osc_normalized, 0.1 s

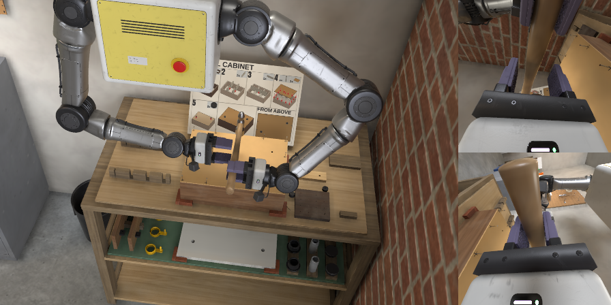R -101 -219 274, 1 100 0, -4 0 100, 30. L -20 -200 272, -1 -100 0, 0 0 -100, 55. Base. Camera -1106 -267 1416, 69 4 -73, 11 -99 5

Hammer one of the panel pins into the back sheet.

[0.000, 0.000, 0.000, 0.000, 0.000, 0.000, 1.00, 0.008, 0.107, 0.001, 0.004, 0.056, 0.000, -0.17, 0.000, 0.000, 0.000]
